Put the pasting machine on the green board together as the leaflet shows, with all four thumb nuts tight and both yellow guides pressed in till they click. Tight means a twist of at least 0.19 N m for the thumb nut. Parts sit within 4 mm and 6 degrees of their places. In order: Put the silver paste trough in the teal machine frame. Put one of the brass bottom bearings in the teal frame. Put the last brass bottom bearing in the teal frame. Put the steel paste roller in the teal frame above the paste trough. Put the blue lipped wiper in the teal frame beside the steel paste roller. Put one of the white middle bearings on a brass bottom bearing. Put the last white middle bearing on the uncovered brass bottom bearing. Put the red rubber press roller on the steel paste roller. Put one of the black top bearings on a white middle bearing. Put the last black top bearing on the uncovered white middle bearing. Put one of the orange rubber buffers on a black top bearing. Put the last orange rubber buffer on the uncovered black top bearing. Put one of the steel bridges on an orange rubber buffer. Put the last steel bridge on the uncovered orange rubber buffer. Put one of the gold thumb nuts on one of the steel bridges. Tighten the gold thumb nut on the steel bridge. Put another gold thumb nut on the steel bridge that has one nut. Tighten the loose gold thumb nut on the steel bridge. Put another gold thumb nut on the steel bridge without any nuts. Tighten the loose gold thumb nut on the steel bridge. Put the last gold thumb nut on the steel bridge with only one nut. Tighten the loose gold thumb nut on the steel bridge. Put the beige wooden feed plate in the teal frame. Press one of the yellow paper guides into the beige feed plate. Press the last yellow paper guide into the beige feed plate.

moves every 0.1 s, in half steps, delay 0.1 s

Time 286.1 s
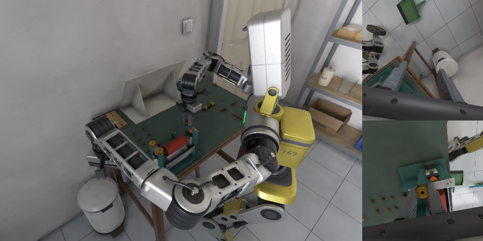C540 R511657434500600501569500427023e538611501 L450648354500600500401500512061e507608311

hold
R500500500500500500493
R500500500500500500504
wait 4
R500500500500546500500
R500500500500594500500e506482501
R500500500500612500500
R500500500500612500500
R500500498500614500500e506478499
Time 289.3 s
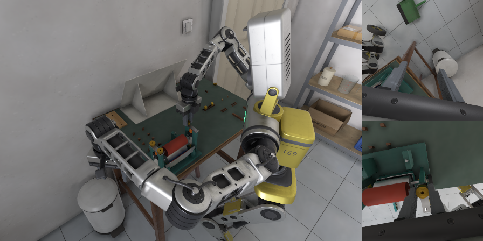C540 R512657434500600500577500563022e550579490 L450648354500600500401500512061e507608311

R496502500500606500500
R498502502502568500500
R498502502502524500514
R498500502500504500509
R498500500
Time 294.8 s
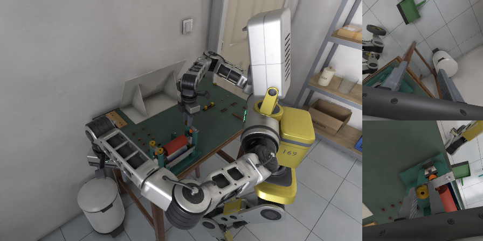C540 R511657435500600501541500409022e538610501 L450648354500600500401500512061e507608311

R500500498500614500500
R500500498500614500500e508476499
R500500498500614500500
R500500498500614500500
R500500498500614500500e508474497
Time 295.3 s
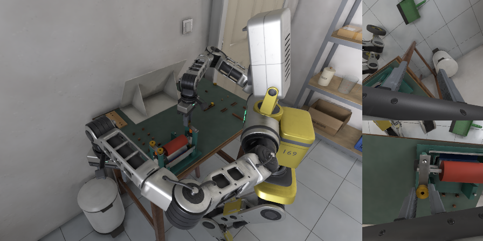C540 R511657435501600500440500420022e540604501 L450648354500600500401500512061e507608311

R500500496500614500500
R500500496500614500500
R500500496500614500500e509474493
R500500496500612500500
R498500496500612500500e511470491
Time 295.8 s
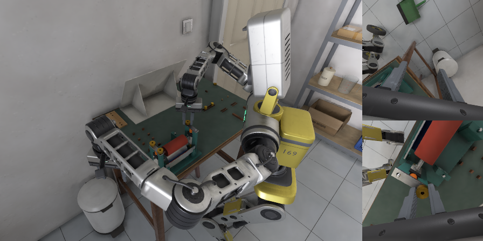C540 R511657435500600500401500513022e542598500 L450648354500600500401500512061e507608311

R498500496500614500500
R498500498500614500500e511468487
R498500498500614500500
R498500498500614500500
R498500498500614500500e512468481
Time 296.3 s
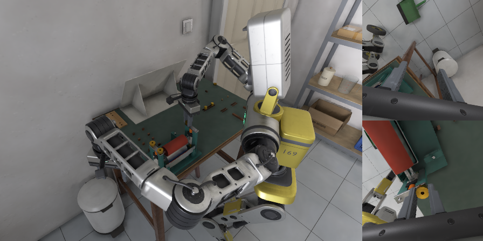C540 R512657435500600500462500593022e545590497 L450648354500600500401500512061e507608311

R498500498500614500500
R498500498500614500500e514464477
R498500498502614500500
R498502498502614500500e515466471
R498500500500614500500
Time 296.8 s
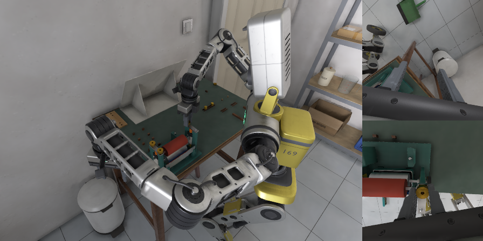C540 R512657435500600500562500578022e549581492 L450648354500600500401500512061e507608311

R498500500500614500500e519464468
R498500500500606500500
R498500500500566500500
R500500500500524500514
R500500500500504500509
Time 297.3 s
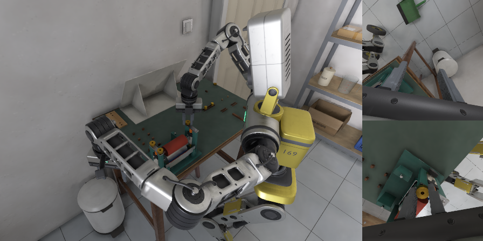C540 R511657434500600500600500498022e553574486 L450648354500600500401500512061e507608311

hold
hold
hold
hold
hold
R500500500500452500500
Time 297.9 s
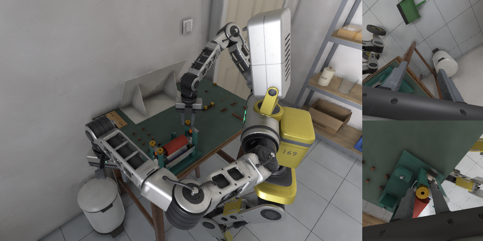C540 R511657434500600500600500497031e553574486 L450648354500600500401500512061e507608311

R500500500500406500500e483526524
R500502500500388500500
R500500500500386500500
R500500500500386500500e484532522
R498500500500388500500
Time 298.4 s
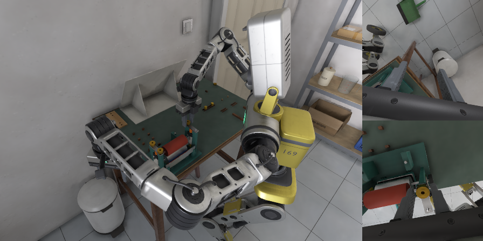C540 R511657434500600500567500575031e549581492 L450648354500600500401500512061e507608311

R500500500500388500500
R500500500500388500500e488532519
R500502500500388500500
R500500498500386500500e489528513
R500500500500386500500
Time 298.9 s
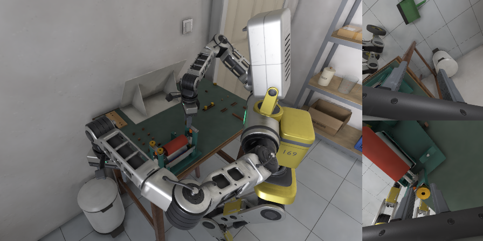C540 R511658434500600500468500595031e545589497 L450648354500600500401500512061e507608311

R500500500500388500500e489526511
R500502500500388500500
R500500500500386500500
R500500500500386500500e491524505
R500500500500388500500
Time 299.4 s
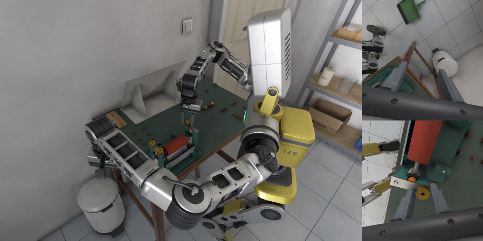C540 R511658434500600499402500518031e542597500 L450648354500600500401500512061e507608311

R500500500500388500500
R500502500500388500500e492522503
R500500500500386500500
R500500500500386500500
R500500500500388500500e494520501
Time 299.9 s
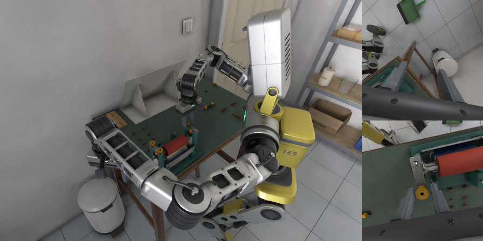C540 R511657434500600500428500431031e540604501 L450648354500600500401500512061e507608311

R500500500500388500500
R500500500500386500500
R500502500500386500500e496518504
R500500500500388500500
R500500500500394500500
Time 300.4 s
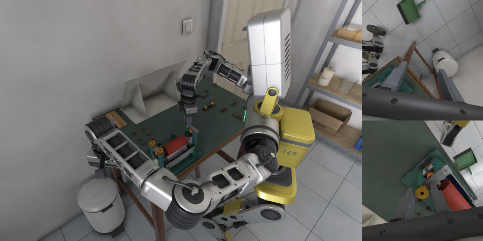C540 R511658434500600500535500406031e538609501 L450648354500600500401500512061e507608311

R500500500500434500500
R500500500500476500487
hold
hold
hold
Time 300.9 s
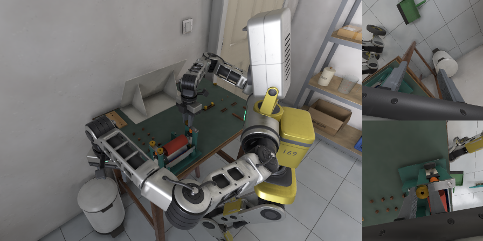C540 R511658434500600501569500427023e537612501 L450648354500600500401500512061e507608311

hold
R500500500500500500493
R500500500500500500504
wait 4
R500500498500548500500e504486500
R500500498500594500500
R500500498500612500500
R502500498500612500500e508480503
R502500498500612500500
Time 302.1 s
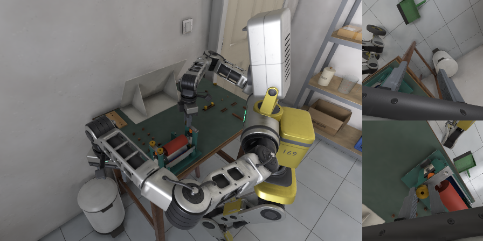C540 R511658435500600500531500405022e538609501 L450648354500600500401500512061e507608311

R502500498500614500500
R500500498500614500500e508476499
R500502496500612500500
R500502496500612500500
R500502496500614500500e509474495
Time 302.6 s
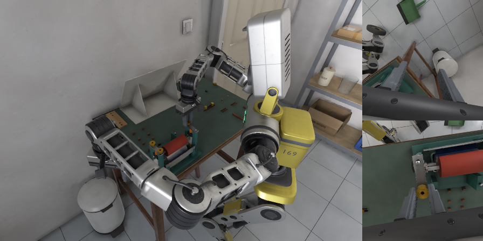C540 R511658435501600500425500434022e540604501 L450648354500600500401500512061e507608311

R500502496500614500500
R500502496500612500500
R500502496500612500500e509472493
R498502496500614500500
R498502496500614500500
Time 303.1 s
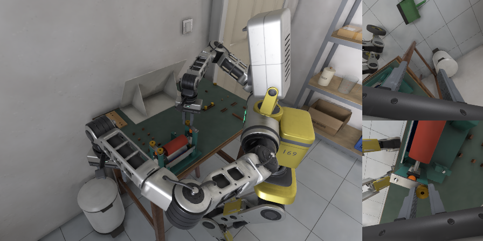C540 R512658435500600500406500533022e543597500 L450648354500600500401500512061e507608311

R498502496500612500500e509470487
R498502496500612500500
R498502498500614500500
R498502498500614500500e512468481
R498502498502612500500
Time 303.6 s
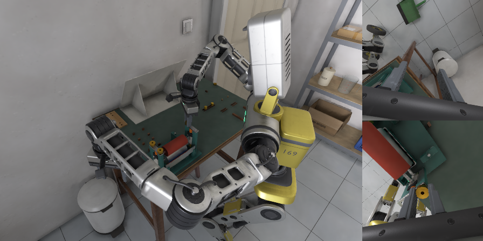C540 R512658435500600500483500599022e545590497 L450648354500600500401500512061e507608311

R498502498502612500500
R498502498500614500500e515466475
R498502500500614500500
R498502500500612500500
R498502500500612500500e517464470
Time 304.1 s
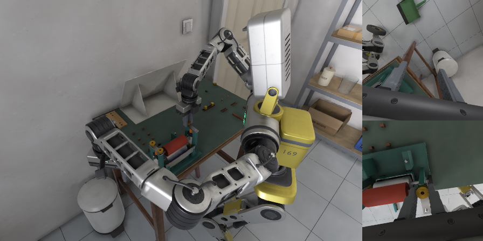C540 R512658434500600500577500563022e549580492 L450648354500600500401500512061e507608311

R498502500502606500500
R498502500502566500500
R500502500500524500514
R500502500500504500509
hold
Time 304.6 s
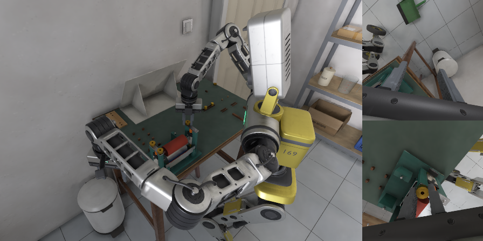C540 R511658434500600500600500497031e553574486 L450648354500600500401500512061e507608311

hold
R500498500
hold
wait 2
R500500500500452500500
R500500500500404500500e485528527
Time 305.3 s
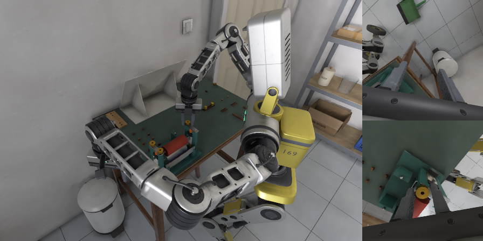C540 R511658434500600500600500497031e553574486 L450648354500600500401500512061e507608311

R500502500500386500500
R500500500500386500500e483534526
R500500500500386500500
R500500500500386500500e486532521
R500502500500386500500
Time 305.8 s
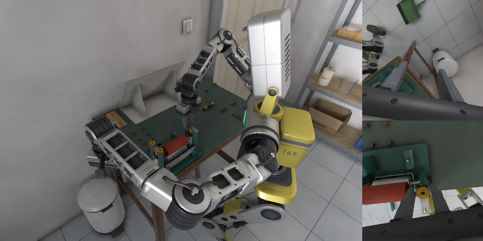C540 R511658434500600500558500582031e548583493 L450648354500600500401500512061e507608311

R500502500500386500500e486532517
R500500500500386500500
R500500500500386500500e487528513
R500500500500384500500
R500500500500384500500
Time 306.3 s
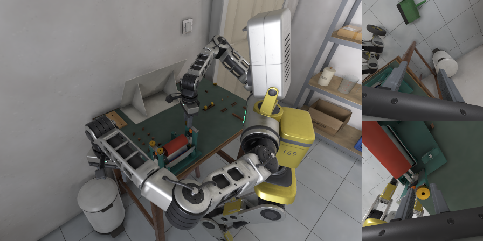C540 R511658434499600500456500590031e544592498 L450648354500600500401500512061e507608311

R500502500500386500500e491526507
R500502500500386500500
R500500500500386500500
R500500500500386500500e490524503
R500500500500386500500
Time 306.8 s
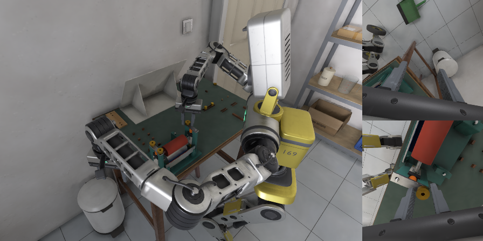C540 R511658434500600499401500515031e541600500 L450648354500600500401500512061e507608311

R500500498500386500500
R500500500500386500500e494518501
R500500500500384500500
R500500500500384502500
R500502500500394500500e494520501
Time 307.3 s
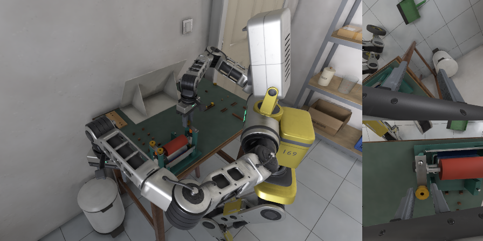C540 R511658434501600500448500414031e539605501 L450648354500600500401500512061e507608311

R500500500500434500500
R500498500500476500469
R500500500
hold
hold
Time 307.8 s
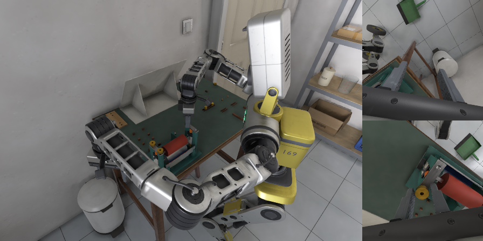C540 R511658434501600500497500400031e538608501 L450648354500600500401500512061e507608311

hold
hold
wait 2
R500500498500546500500
R500500498500592502500e506482501
R500500498500608502500
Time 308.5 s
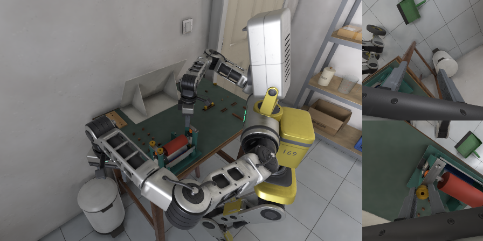C540 R511658435501600500484500401022e539608501 L450648354500600500401500512061e507608311

R500500498500610500500e508476499
R500500498500610500500
R500500498500610500500
R500500498500610500500e508476497
R500500498500610500500
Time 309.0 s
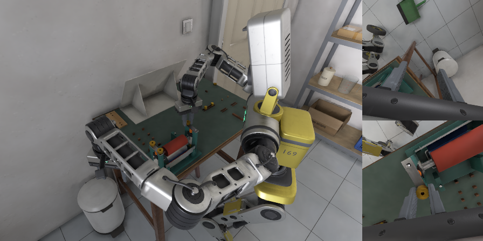C540 R511658435500600500408500462022e540602501 L450648354500600500401500512061e507608311

R500500498500610500500
R498500498500610500500e509472493
R498500498500610500500
R498500498500612500500
R498500498500612500500e511470487
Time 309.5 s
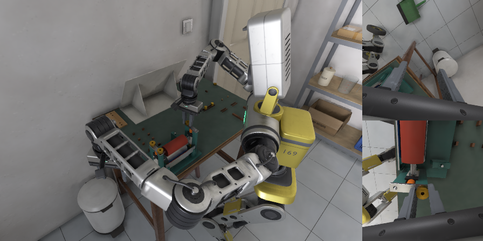C540 R511658435500600500420500559022e543595499 L450648354500600500401500512061e507608311

R498500498500610500500
R498500498500610500500
R498500498502606500500e512468483
R498500498502588500500
R498500498500564500500
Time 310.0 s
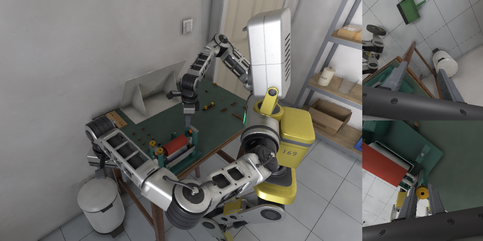C540 R511658435500600500509500600022e546588496 L450648354500600500401500512061e507608311

R498500498500536500500
hold
hold
R498500498500502500514
R498500498500502500510
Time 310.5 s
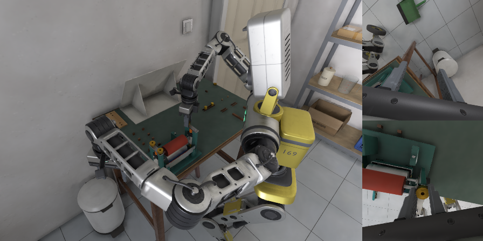C540 R511658435500600500537500593022e547586495 L450648354500600500401500512061e507608311

hold
hold
hold
hold
R502476502
R505454511500498500500
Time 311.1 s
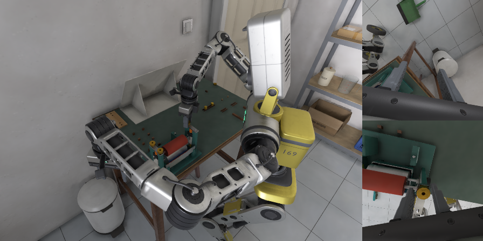C540 R511658434500600500538500592032e547586494 L450648354500600500401500512061e507608311

R517456546500488502500e540488540
R529474585500480500506e559502572
R537494606500476500500e569520588
R541510611500474500500e573534588
R541518611500472498500e576542582
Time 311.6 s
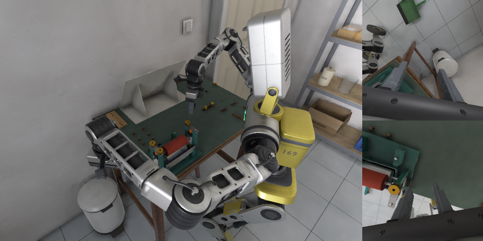C540 R517650450499600500526500596038e559585508 L450648354500600500401500512061e507608311

R539522611502472498500e579548573
R539526609502474500500e584554565
R539528609502474500500e589558557
R539530609500474498500e591562550
R539532609500474498500e589564537
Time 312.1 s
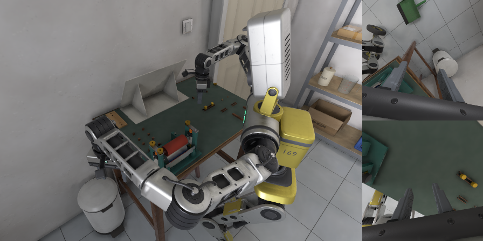C540 R528657482499600500499500600038e581599528 L450648354500600500401500512061e507608311

R539532609502474498500
R539532609502474500500
R539534611502474500500
R539534611502474498500
R539532609502474498500
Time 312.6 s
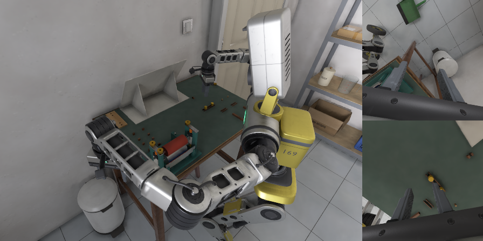C540 R537664509499600499477501597038e605617535 L450648354500600500401500512061e507608311

R539532609502474500500
R539532611502474500500
R539534611502474498500
R537534610502474498500
R537534610502474500500
